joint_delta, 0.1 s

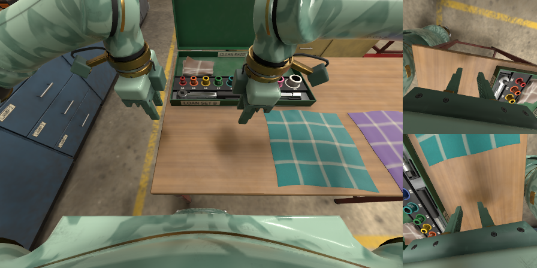R joints 117 35 -89 125 137 -109 38, 405 -106 112, 4 2 -100, -100 5 -4, 35. L joints 100 34 -70 123 144 -134 45, 417 117 112, 4 -2 -100, 100 -5 4, 35. Torso joints 217. Base. Head 0 60. Camera 187 0 382, 50 0 -87, 0 -100 0

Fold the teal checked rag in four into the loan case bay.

R509503482586497532570500 L499512477577499535539500 B500500500
